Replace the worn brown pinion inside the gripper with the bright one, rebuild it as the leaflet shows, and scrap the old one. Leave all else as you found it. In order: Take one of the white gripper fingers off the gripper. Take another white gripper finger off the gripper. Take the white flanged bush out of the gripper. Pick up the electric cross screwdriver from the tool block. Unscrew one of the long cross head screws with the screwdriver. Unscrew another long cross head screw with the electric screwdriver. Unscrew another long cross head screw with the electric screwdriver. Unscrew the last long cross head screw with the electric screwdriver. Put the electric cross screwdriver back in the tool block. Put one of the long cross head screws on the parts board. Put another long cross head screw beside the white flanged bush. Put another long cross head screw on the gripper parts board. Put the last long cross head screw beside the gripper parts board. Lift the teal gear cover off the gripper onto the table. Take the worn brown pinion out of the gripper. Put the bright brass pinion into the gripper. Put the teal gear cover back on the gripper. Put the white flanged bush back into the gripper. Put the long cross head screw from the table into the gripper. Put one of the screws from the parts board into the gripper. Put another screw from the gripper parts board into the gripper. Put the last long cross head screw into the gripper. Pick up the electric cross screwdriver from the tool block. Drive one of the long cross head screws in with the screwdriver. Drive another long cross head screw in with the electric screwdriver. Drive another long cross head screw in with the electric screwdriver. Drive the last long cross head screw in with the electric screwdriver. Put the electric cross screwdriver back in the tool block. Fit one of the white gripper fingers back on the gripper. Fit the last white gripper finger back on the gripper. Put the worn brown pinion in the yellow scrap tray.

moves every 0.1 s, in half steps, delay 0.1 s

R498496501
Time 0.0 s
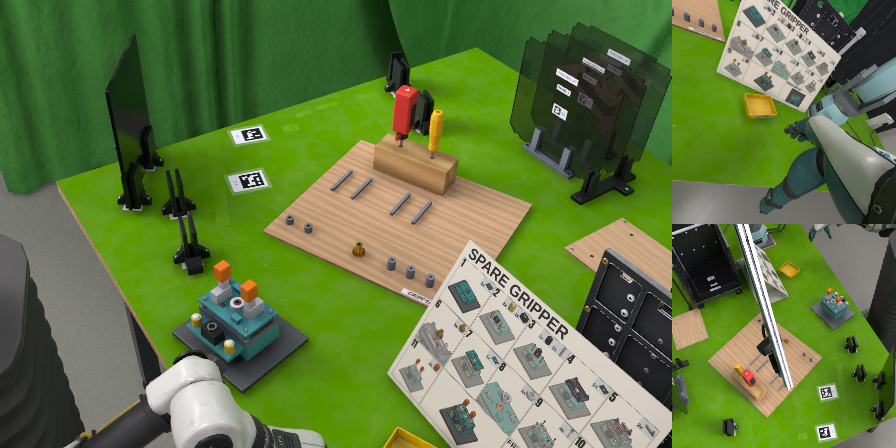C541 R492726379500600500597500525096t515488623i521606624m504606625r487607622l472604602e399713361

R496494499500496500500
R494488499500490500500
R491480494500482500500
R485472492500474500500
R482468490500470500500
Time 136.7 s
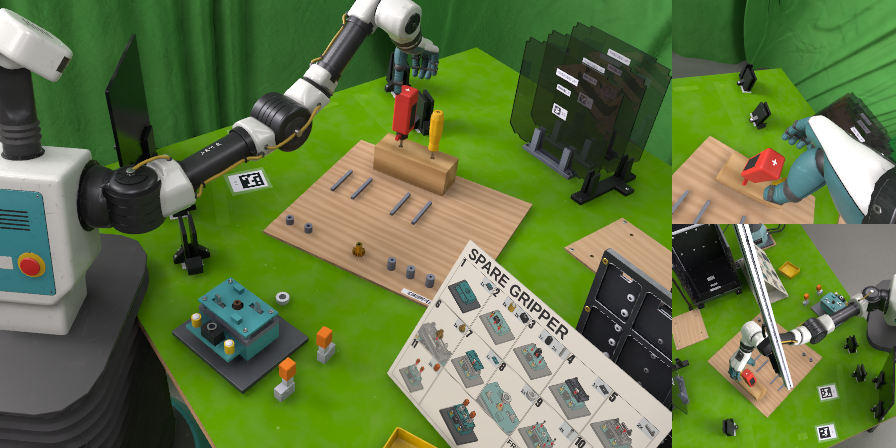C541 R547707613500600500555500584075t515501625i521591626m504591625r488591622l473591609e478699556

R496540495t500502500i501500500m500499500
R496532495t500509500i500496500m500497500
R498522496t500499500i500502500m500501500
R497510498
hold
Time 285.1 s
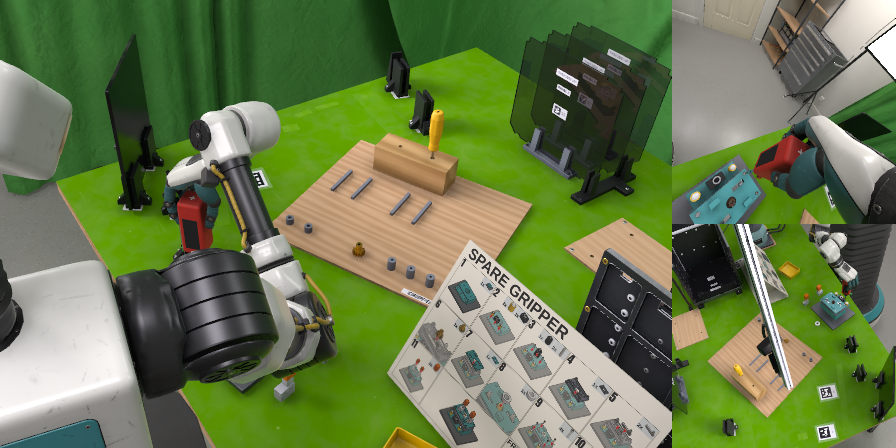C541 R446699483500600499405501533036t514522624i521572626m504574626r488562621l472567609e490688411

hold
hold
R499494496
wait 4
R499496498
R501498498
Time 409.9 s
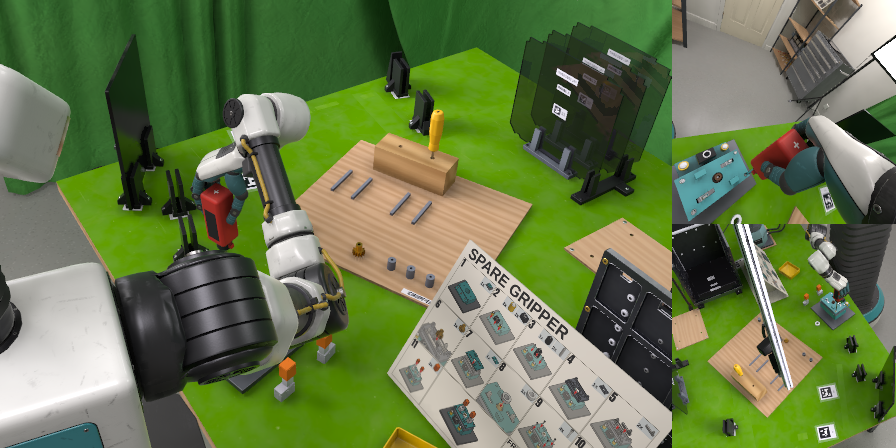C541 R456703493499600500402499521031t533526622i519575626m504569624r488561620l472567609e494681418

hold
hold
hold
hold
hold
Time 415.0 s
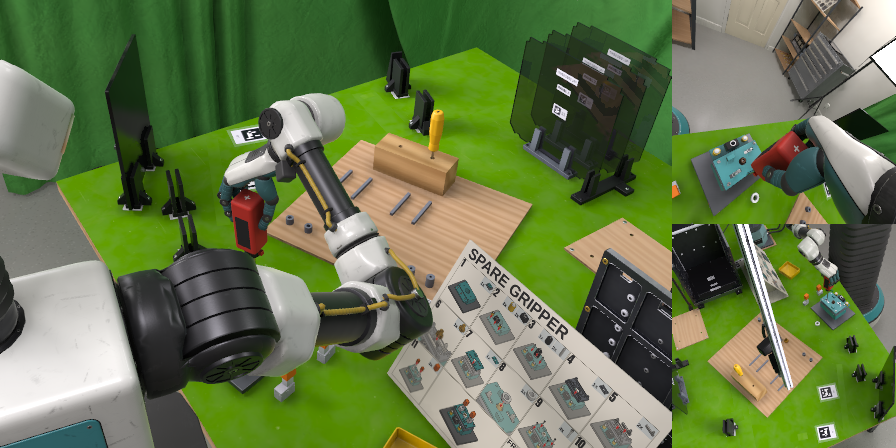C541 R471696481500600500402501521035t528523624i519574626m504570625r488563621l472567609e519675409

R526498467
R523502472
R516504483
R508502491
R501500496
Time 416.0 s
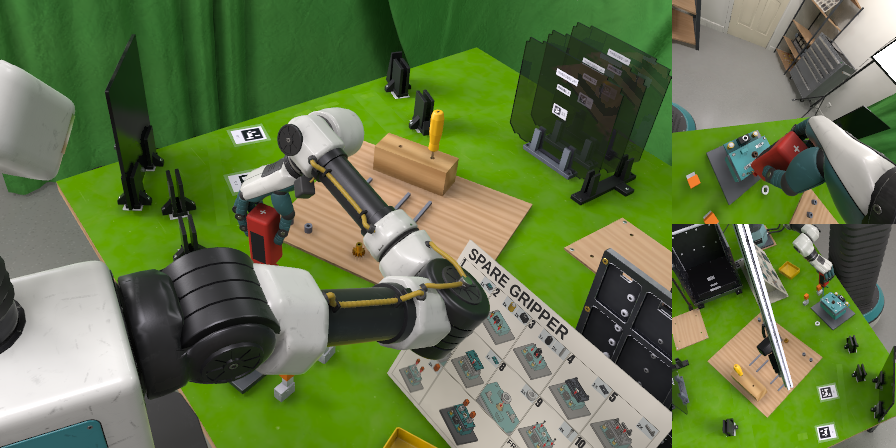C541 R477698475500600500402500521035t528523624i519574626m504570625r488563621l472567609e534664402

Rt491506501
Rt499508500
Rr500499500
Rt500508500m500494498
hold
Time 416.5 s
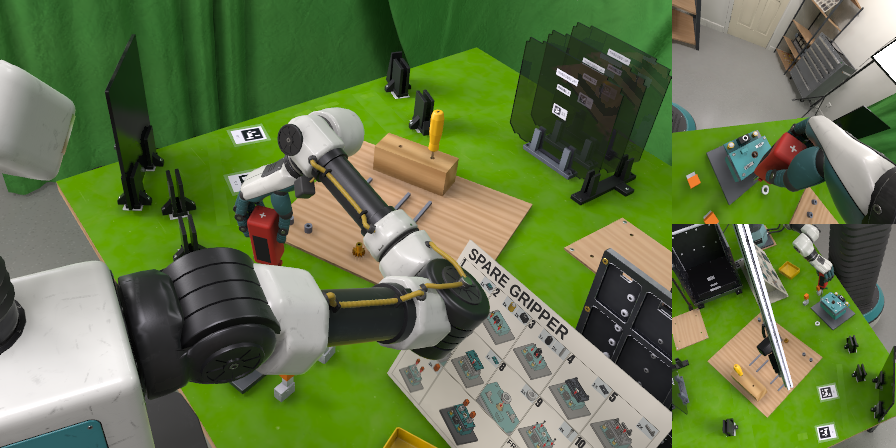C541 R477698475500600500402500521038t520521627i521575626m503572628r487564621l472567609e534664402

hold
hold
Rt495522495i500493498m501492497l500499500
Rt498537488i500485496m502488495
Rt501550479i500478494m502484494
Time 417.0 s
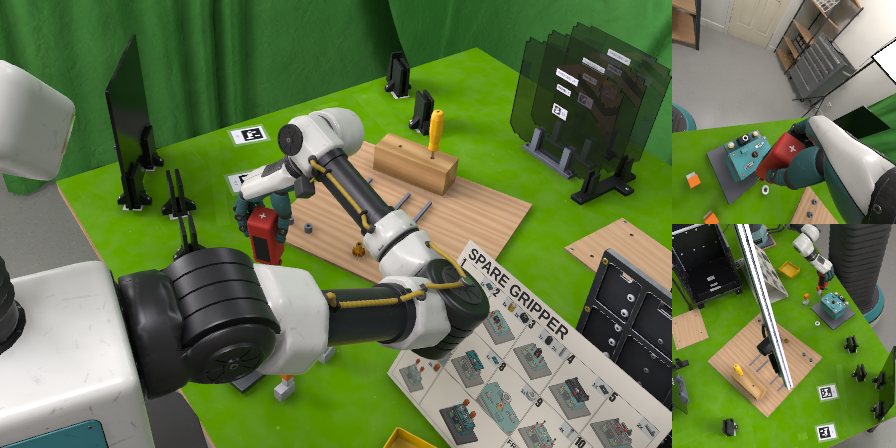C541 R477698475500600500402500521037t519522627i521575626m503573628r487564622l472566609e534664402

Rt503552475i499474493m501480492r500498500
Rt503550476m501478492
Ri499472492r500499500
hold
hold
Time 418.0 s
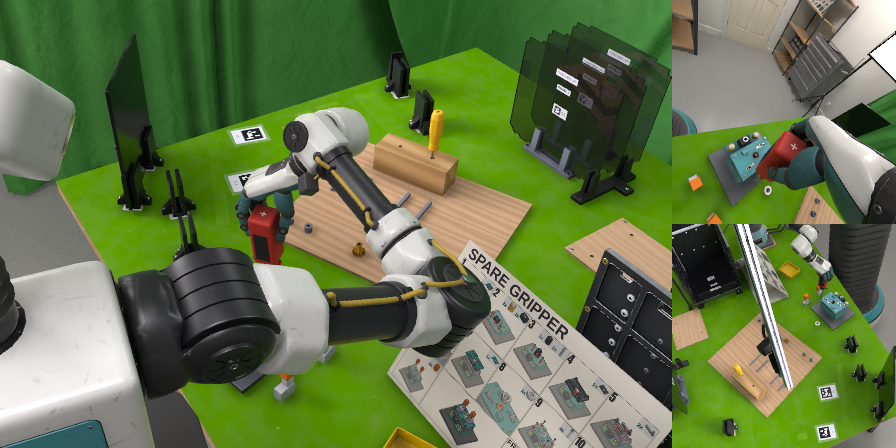C541 R478698475498600496403499523035t519526627i521576626m503574627r487563622l472566609e534663402

R502498501489506505500
R504498501489506505500
R504498501489506505500
R504496501491506505500
R500494500494504502500t504549476
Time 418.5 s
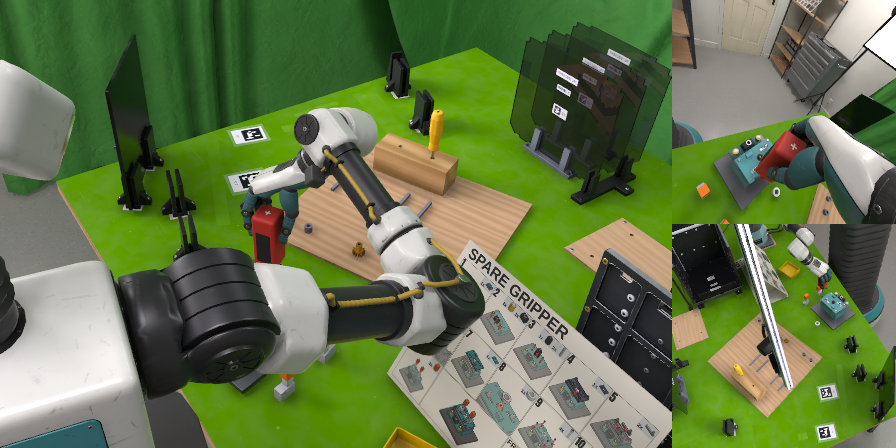C541 R479699475492599486404497529035t519526627i521576626m503574627r487563622l472566609e533664404

R497494497
hold
hold
hold
R500498500
R498502501
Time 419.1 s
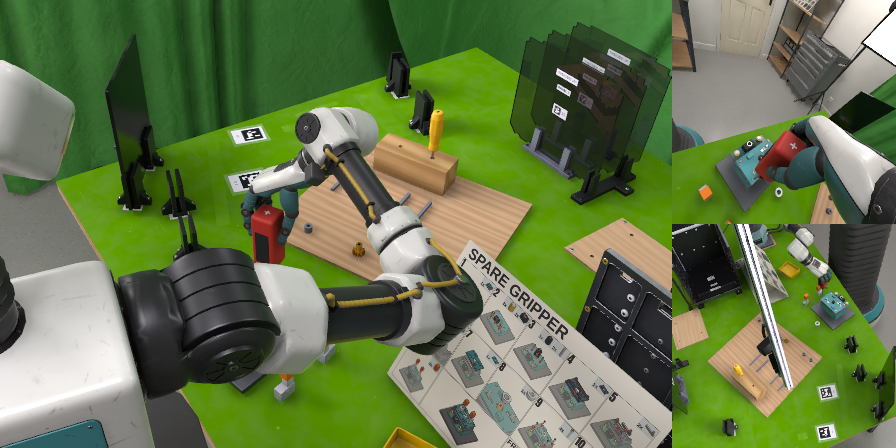C541 R479699475492598484405497530035t521526627i521577626m503574627r487563622l472566609e533664404

R496502501
R496502501
Rt501549477r500501500
hold
hold
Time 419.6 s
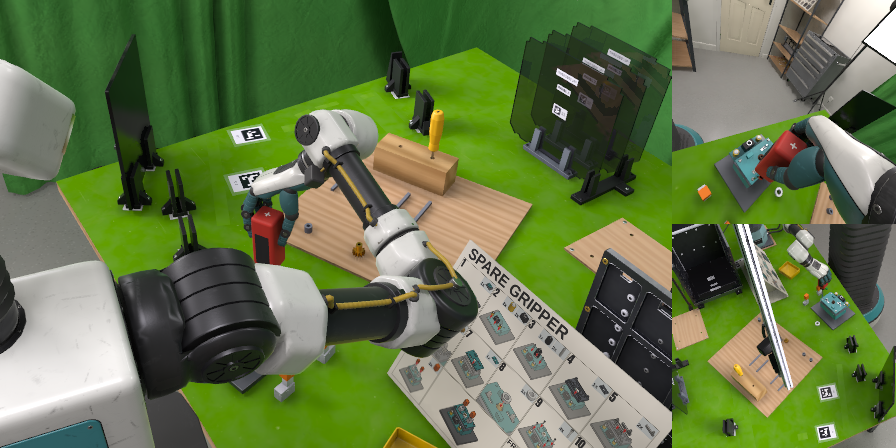C541 R479700476492598484405497530035t521526627i521576626m503574627r487563622l472566609e531666404

R497496497
R495500497
R494504495
R495508497
R497508497
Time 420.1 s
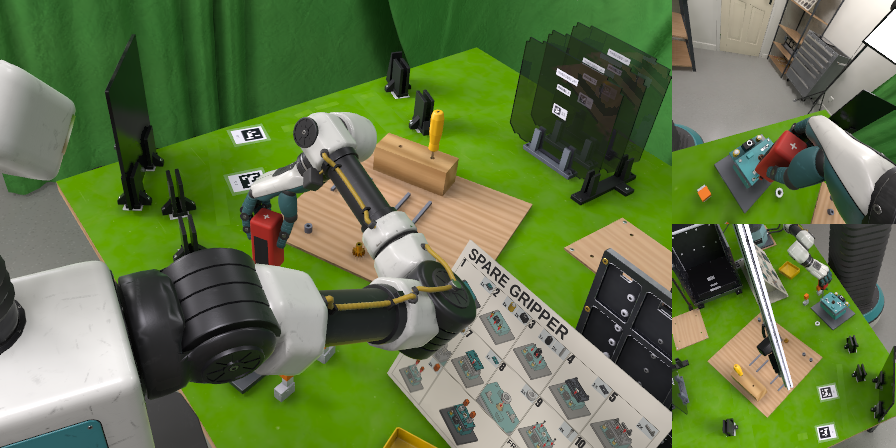C541 R478702476492598484405497530035t521526627i521576626m503574627r487563622l472566609e531667404

R498508499
R499508498
R499510498
R499508498
hold
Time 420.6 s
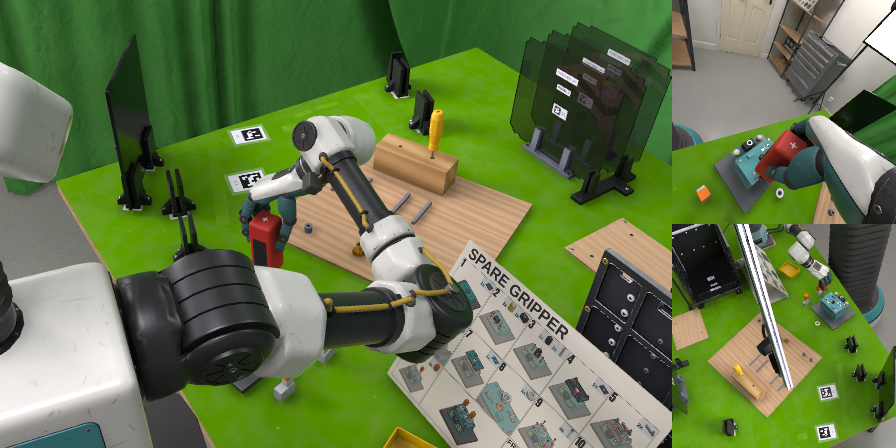C541 R478703475492599485405497530035t522526627i521577626m503574627r487563622l472566609e530668404

hold
hold
hold
hold
hold
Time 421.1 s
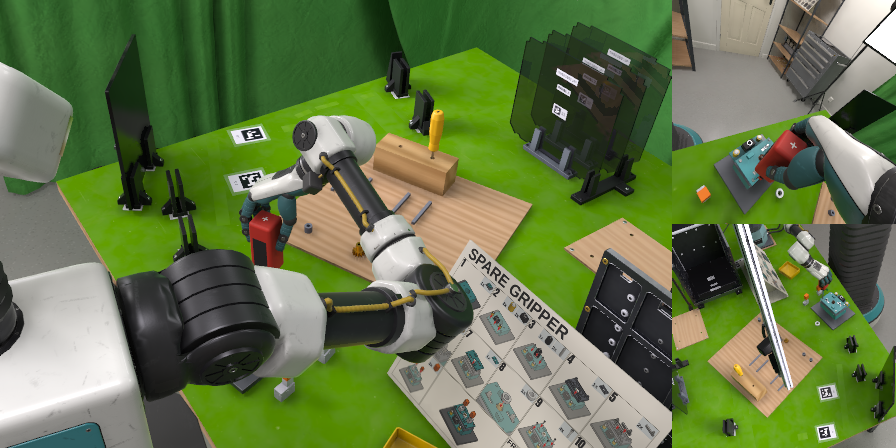C541 R478703475492598485405496530035t522526627i521577626m503574627r487563622l472566609e530668404

Rt499548477
hold
R500508500
hold
R499508498
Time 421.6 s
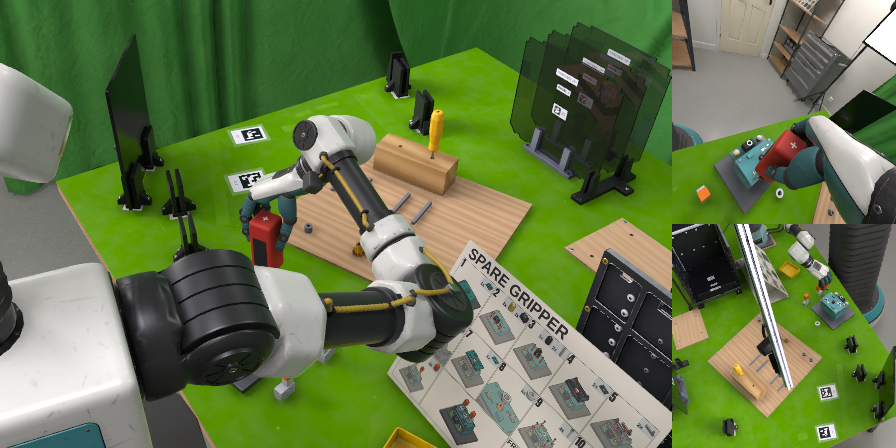C541 R478702476492598485405496530034t522526626i521577626m503574627r487563622l472566609e530668404

hold
hold
hold
Rt498548477
hold
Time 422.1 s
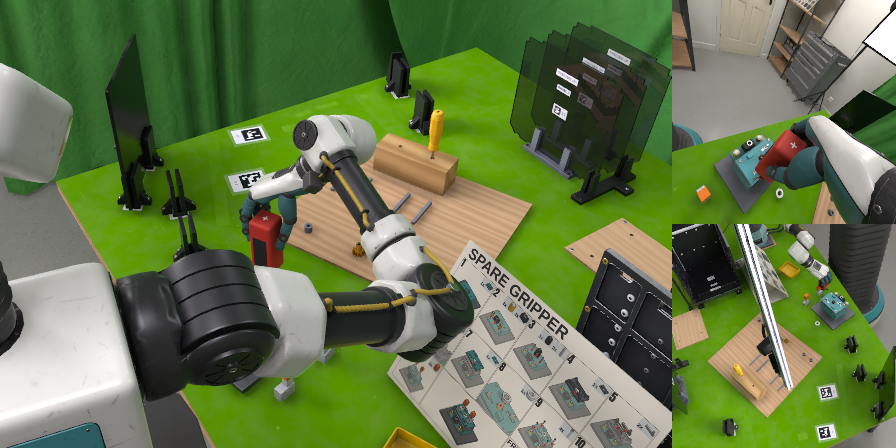C541 R478702475492599485405496530034t522526626i521577626m503574627r487563622l472566609e530668404

hold
R499508498
hold
hold
hold
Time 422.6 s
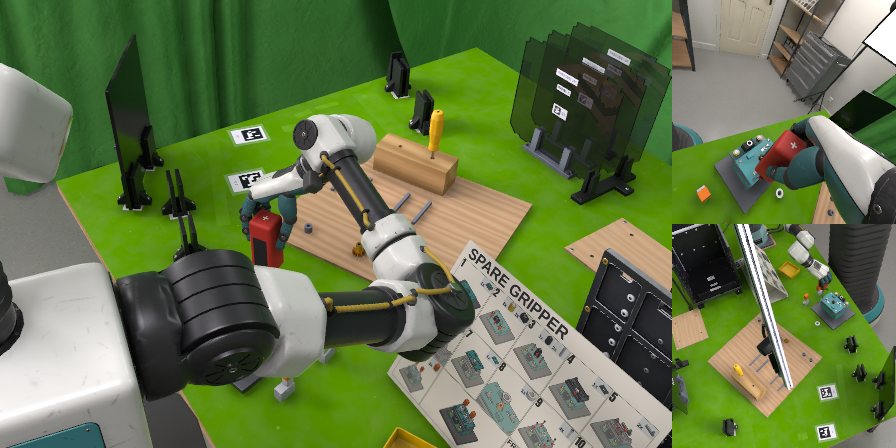C541 R478702475492599485405496530035t522526626i521577626m503574627r487564622l472566609e531667404

hold
hold
hold
Rt497548478
hold
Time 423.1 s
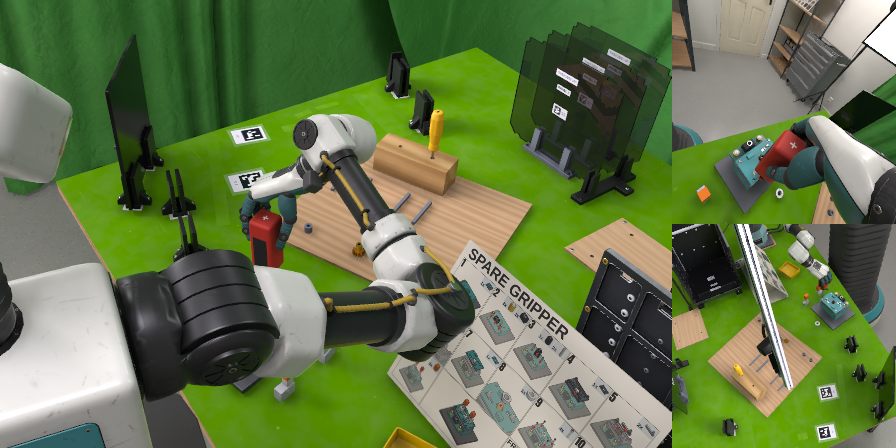C541 R478702475492599485405496530035t522526626i521577626m503574627r487564622l472566609e531667404

hold
hold
hold
hold
hold
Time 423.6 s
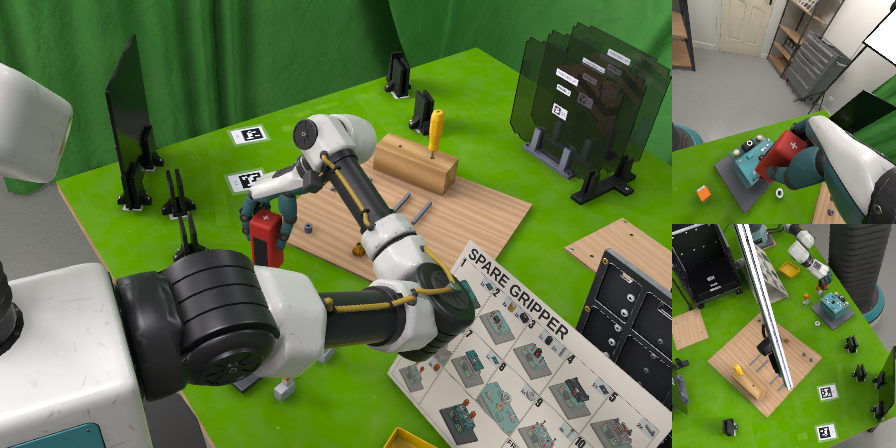C541 R478702475492599485405496530035t521526627i521577626m503574627r487564622l472566609e531667404

hold
hold
hold
hold
hold
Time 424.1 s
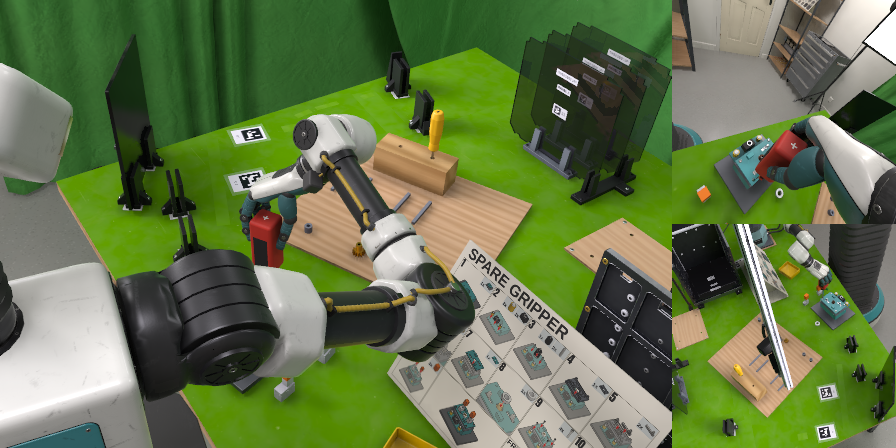C541 R478702475492599485405496530035t521526627i521577626m503574627r487564622l472566609e531667404

hold
hold
Rr501499500
hold
hold
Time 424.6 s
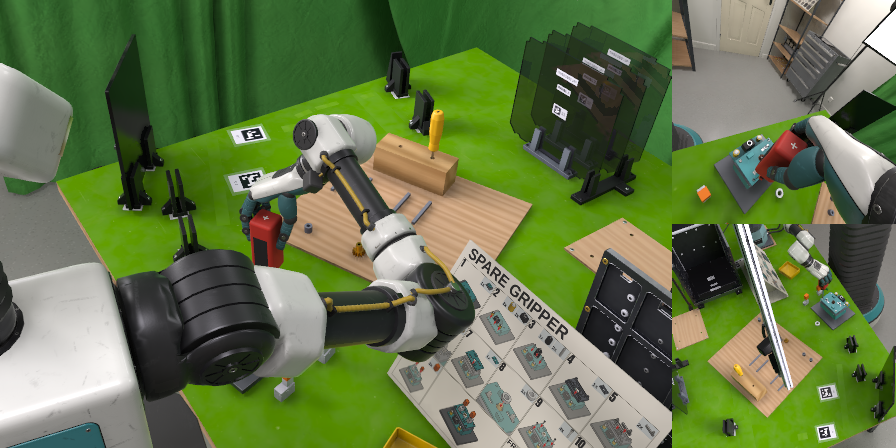C541 R478702475492599485405497530035t521526627i521577626m503574627r488564622l472566609e531667404

R500504500
R500500500
R500496500
R498490499
R497486497
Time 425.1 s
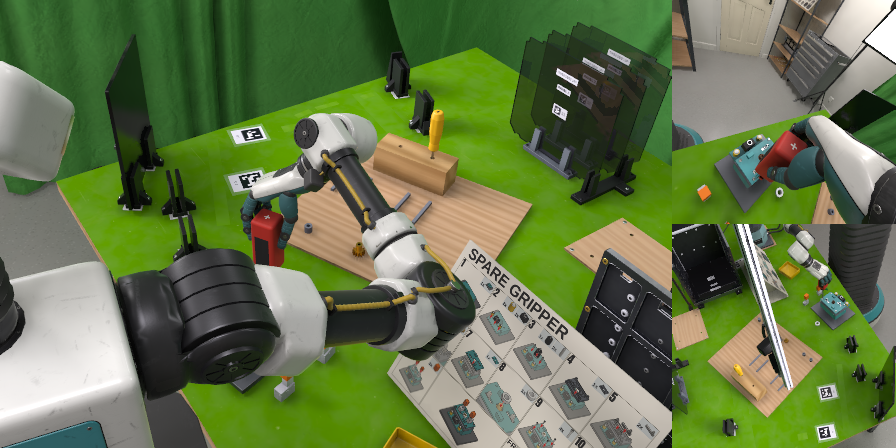C541 R478702476492598484405497530035t520526627i521576626m503574627r488564622l472566609e531667404

R497482497
R495480497
R495480497
R496482499
R498486499
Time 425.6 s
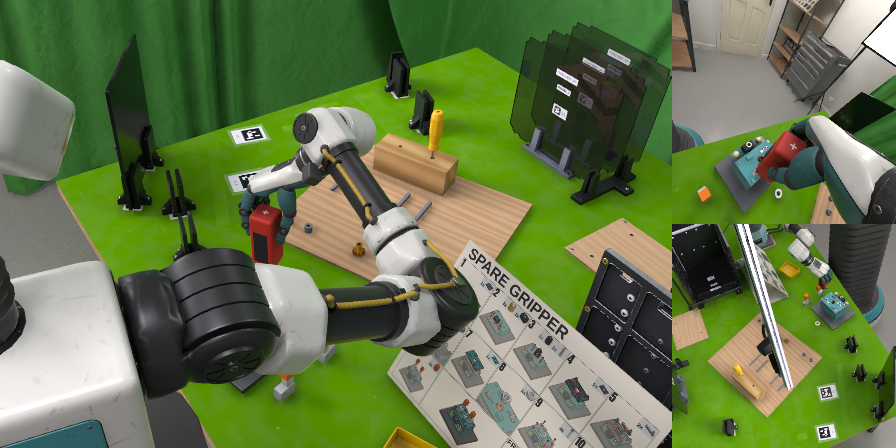C541 R478699475492598484405497530035t519525627i521576626m503574627r488564622l472566609e531666404

R498490499
hold
hold
R493494492
R490494486
R486494481
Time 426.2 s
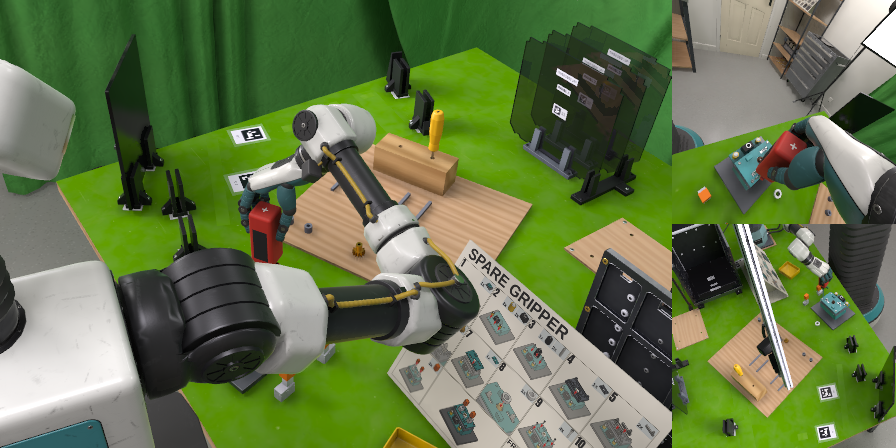C541 R477698475492598484405497530035t519525627i521576626m503574627r488564622l472566609e532665404

R483494478t501549477m501478491r500498499
R480494477
R478494475
R481496479499500502500
R481498479
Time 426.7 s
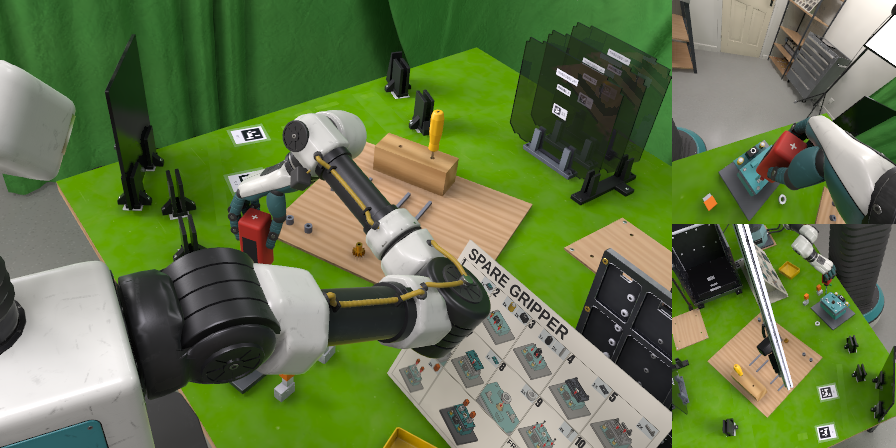C541 R473697470492598485405497530035t519526627i521576626m503574627r488563621l472566609e535664402

R481500479
R480502477
R484502482
R488500487
hold
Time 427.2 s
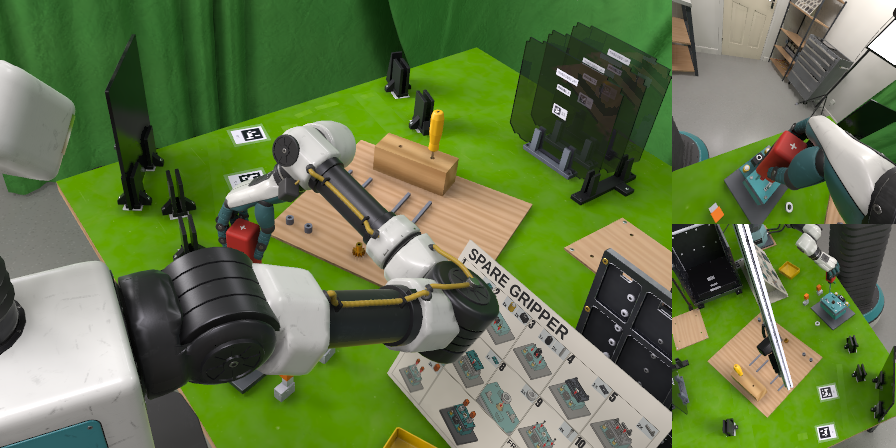C541 R469699465491598484405496530035t519526627i521576626m503574627r488563621l472566609e536663400

R497496497
hold
hold
Rt502549478m501478492
R498496499
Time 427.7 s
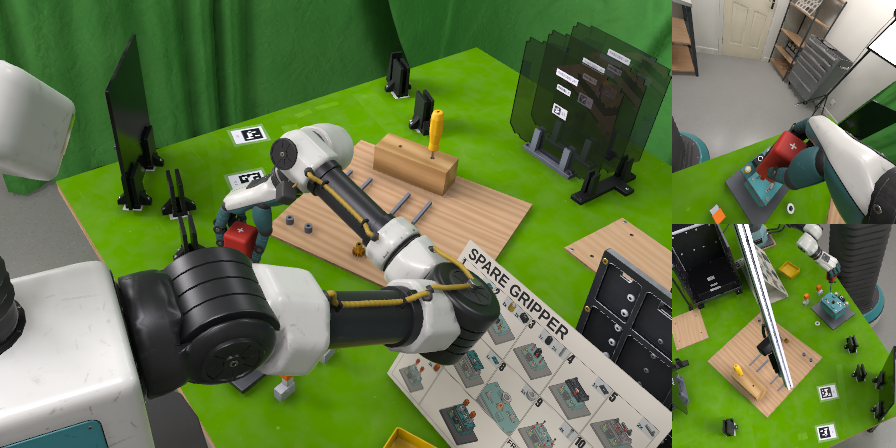C541 R469699464491598484405496530035t519526627i521576626m503574627r488563621l472566609e537663399

R495498497
R496502499498500501500
R495504497
R495504497498500501500
R495500497498500501500
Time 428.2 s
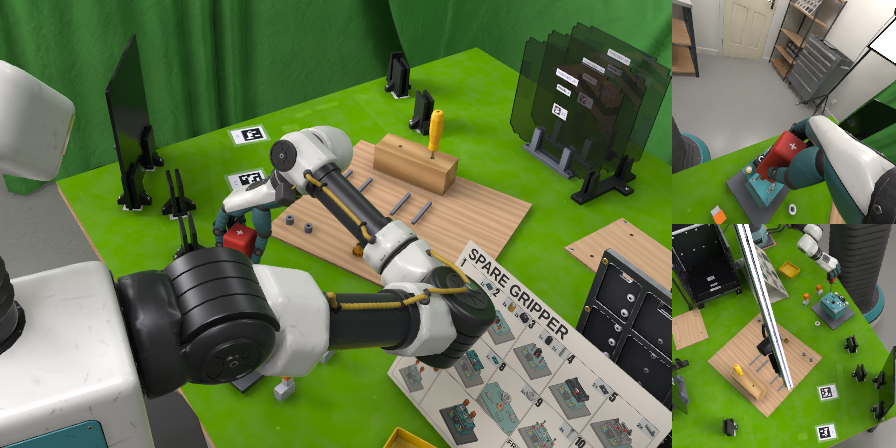C541 R468700464491598483405496530035t520525627i521576626m502574627r488563621l472566609e536665399

R496498499
hold
hold
hold
R499498498
R499502496
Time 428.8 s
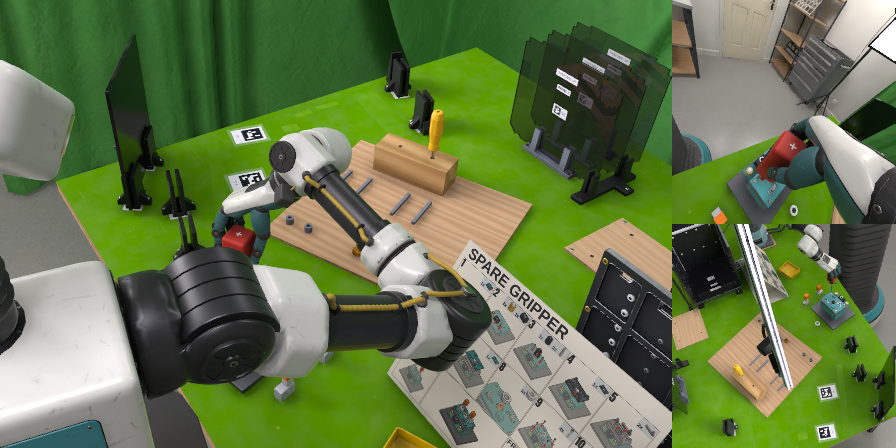C541 R468701464490598482405496530035t520525627i521576626m502574627r488563621l472566609e535666399

R499506496
R499508498
R498508499
R498508499
R499510498
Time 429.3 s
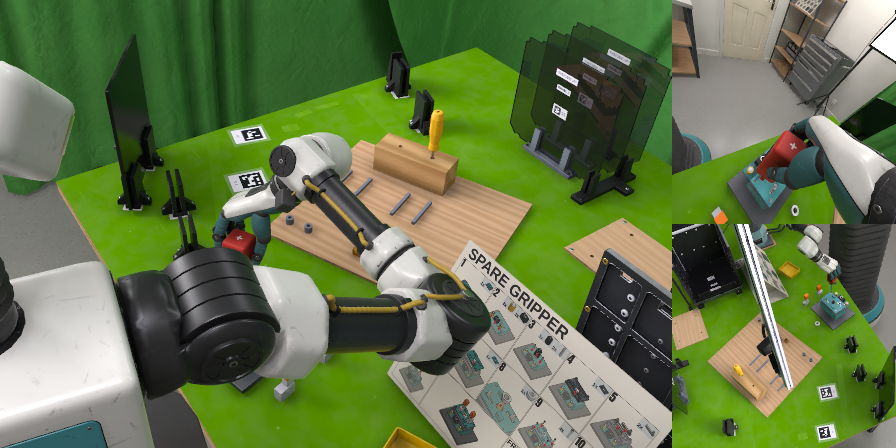C541 R468703464490598482405496530035t520525627i521576626m502574627r488563621l472566609e535667399

R500508500
hold
hold
hold
hold
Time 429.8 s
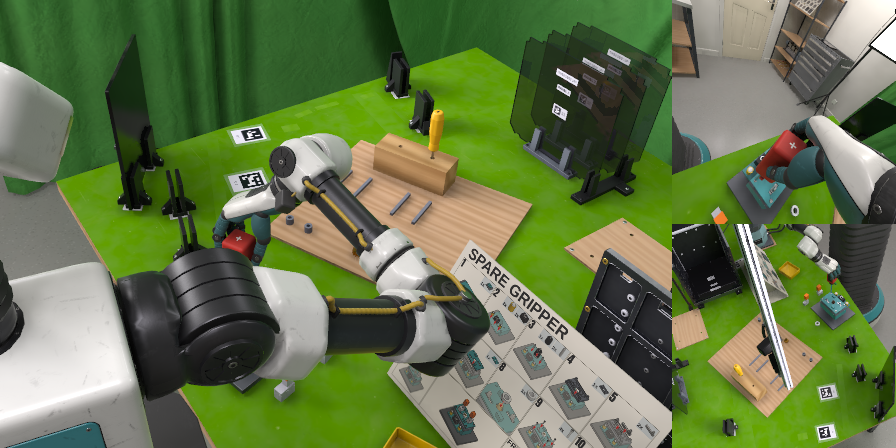C541 R468703464490598482405496530035t522526627i520576626m502573627r488562621l472566609e534667398

hold
R499508498
hold
hold
hold
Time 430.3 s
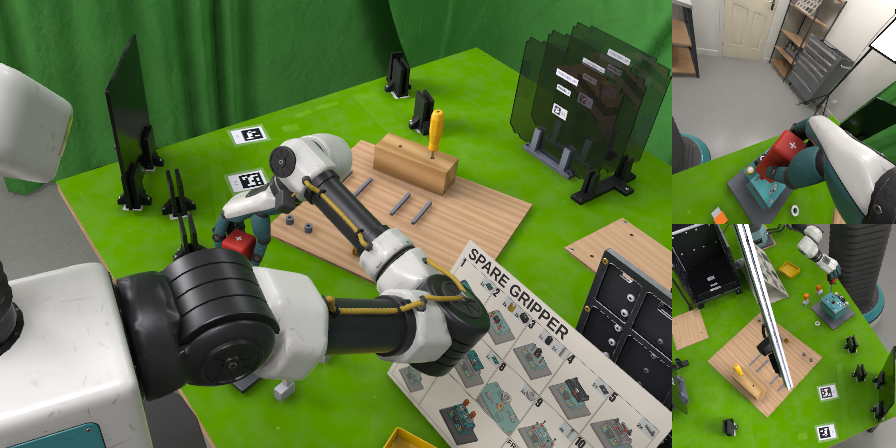C541 R468703464490598483405496530034t522526627i520576626m502573627r488562621l472566609e534667398

hold
R500508500
hold
Rt499549477i500472492r500501500
R499508498
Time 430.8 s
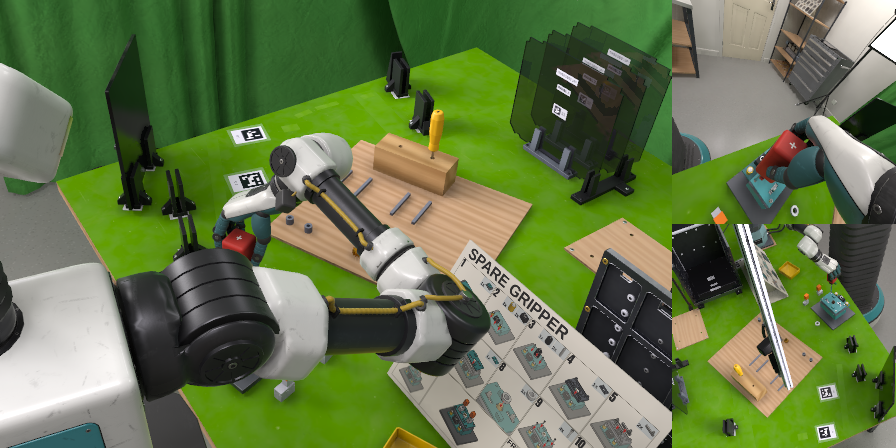C541 R468703464490598483405495530034t522526627i520576626m502573627r488562621l472566609e534667399

hold
hold
hold
R498508499t498548477
hold
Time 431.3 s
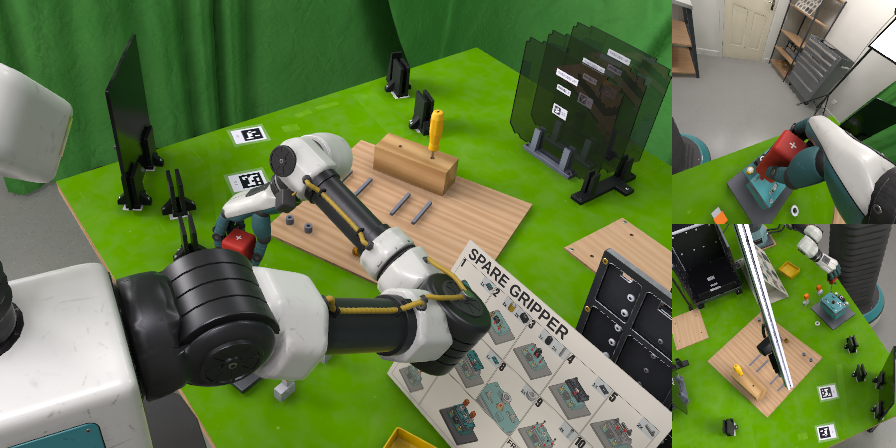C541 R468702464490598483405495530035t522526627i521576626m502573627r488562621l472566609e535667399

R500508500
R500508500
hold
hold
hold
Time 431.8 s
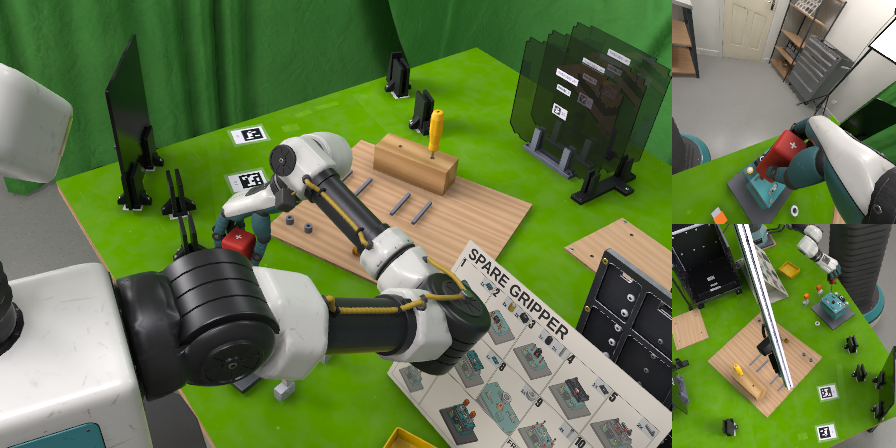C541 R468702464490598483405496530034t521526627i521577626m502573627r488562621l472566609e535667399

hold
hold
hold
hold
Rt497548478
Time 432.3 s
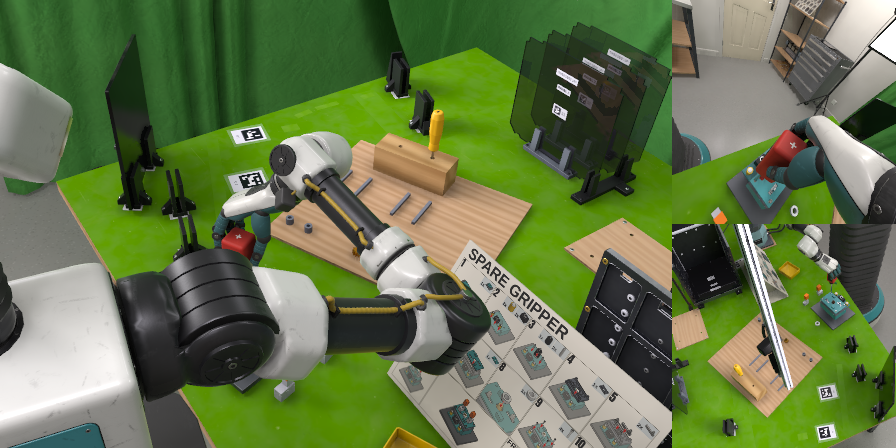C541 R468702464490598483405495530034t521526627i521577626m502573627r488562621l472566609e535667399

hold
hold
hold
hold
hold
